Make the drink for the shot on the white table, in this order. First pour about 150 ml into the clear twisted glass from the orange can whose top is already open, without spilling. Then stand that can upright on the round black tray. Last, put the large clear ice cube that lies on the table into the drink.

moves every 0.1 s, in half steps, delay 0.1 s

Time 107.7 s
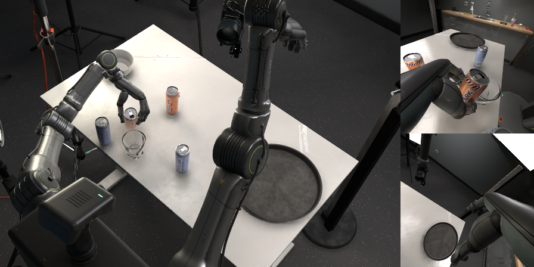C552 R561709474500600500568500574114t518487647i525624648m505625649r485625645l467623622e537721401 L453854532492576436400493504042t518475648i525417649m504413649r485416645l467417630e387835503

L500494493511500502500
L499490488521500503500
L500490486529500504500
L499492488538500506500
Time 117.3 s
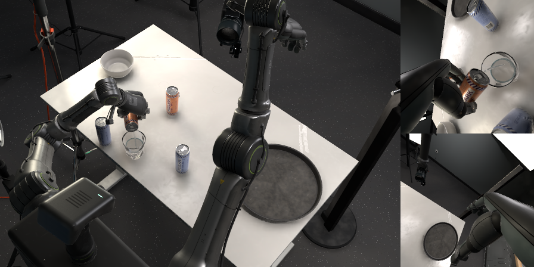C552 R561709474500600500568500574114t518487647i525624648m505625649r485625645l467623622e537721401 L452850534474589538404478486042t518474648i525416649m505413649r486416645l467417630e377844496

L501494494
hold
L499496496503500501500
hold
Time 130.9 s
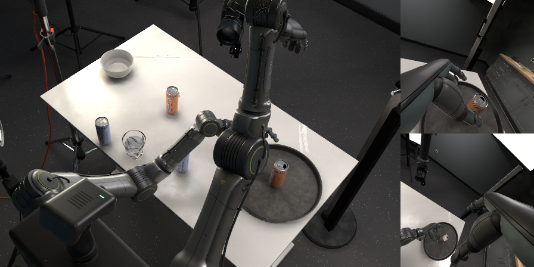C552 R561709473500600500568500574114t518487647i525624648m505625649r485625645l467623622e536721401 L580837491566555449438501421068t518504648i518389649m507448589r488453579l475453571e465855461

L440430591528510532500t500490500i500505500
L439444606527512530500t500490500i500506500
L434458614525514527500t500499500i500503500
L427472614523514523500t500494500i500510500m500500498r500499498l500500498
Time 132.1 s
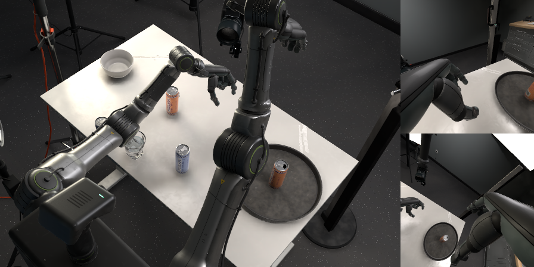C552 R561709474500600500568500574114t518487647i525624648m505625649r485625645l467623622e536721401 L541825542532590469424505436043t518486648i518403649m507448588r488452579l474453571e447824499

L403506592517510508500
L400508591517510508500
L400510591517510508500
L399512590518510509500
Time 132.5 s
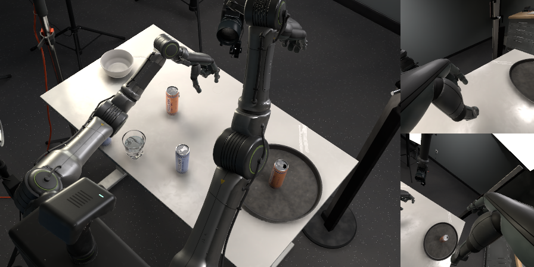C552 R561709474500600500568500574114t518487647i525624648m505625649r485625645l467623622e536721401 L525826559526594476419507441043t518486648i518403649m507448588r488452579l474453571e436819505

L399516587518508509500
L398522585520508508500
L400530581519508507500
L407548577519510507500
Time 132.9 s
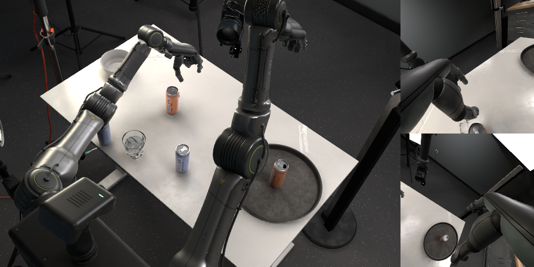C552 R561709474500600500568500574114t518487647i525624648m505625649r485625645l467623622e536721401 L508830575520597485416509447043t518486648i518403649m507448588r488452579l474453571e427814509

L415566571519510507500
L431586558519508507500
L445598544518506505500
L462596530517506503500
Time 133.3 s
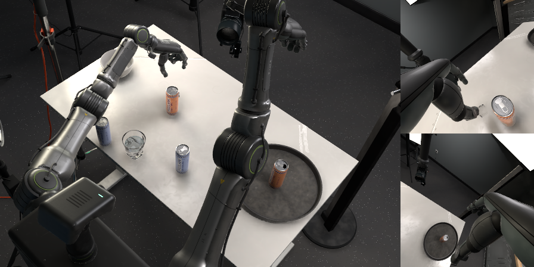C552 R561709474500600500568500574114t518487647i525624648m505625649r485625645l467623622e537721401 L493840588516599494413511453043t518486648i518403649m507448588r488452579l474453571e421812511

L473584521514504503500
L482564509511504502500
L488544503
L494524499
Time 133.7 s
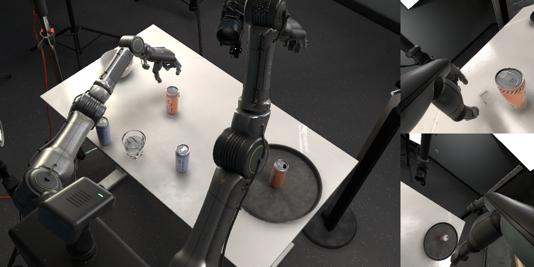C552 R561709474500600500568500574114t518487647i525624648m505625649r485625645l467623622e537721401 L488855594514599501411513457043t518486648i518403649m507448588r488452579l474453571e418818510

L498510497503500501500
hold
hold
hold
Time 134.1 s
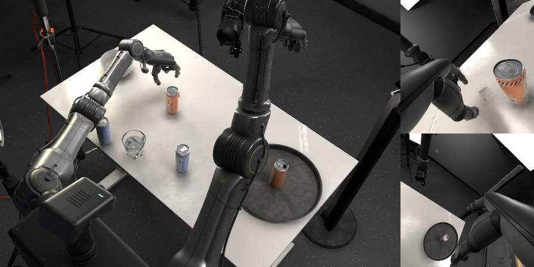C552 R561709474500600500568500574114t518487647i525624648m505625649r485625645l467623622e537721401 L487859595514599503411514457043t518486648i518403649m507448588r488452579l474453571e418819510

hold
hold
L500494493
hold
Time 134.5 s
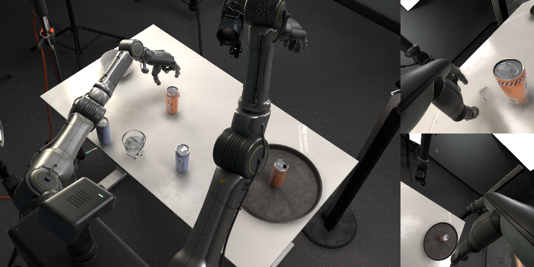C552 R561709474500600500568500574114t518487647i525624648m505625649r485625645l467623622e537721401 L487859595514599503411514457043t518486648i518403649m507448588r488452579l474453571e418820510

L500494493
hold
hold
L508502490498498501500t500499500i500501500
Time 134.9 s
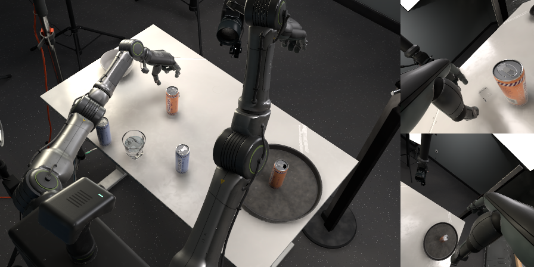C552 R561709474500600500568500574114t518487647i525624648m505625649r485625645l467623622e537721401 L487859594514599503411514457043t518486648i518403649m507448588r488452579l474453571e418820509

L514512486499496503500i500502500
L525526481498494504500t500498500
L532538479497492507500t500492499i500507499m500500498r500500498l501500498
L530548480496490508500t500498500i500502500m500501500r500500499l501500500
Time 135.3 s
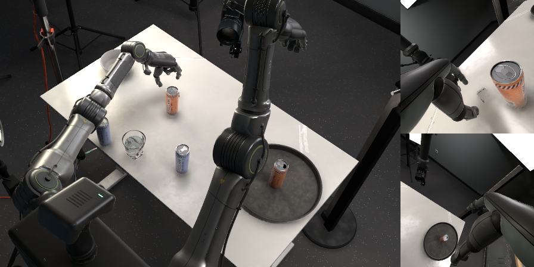C552 R561709474500600500568500574114t518487647i525624648m505625649r485625645l467623622e537721401 L489861593513599503411512456041t518485648i518404649m507448588r488452579l474453571e419822509

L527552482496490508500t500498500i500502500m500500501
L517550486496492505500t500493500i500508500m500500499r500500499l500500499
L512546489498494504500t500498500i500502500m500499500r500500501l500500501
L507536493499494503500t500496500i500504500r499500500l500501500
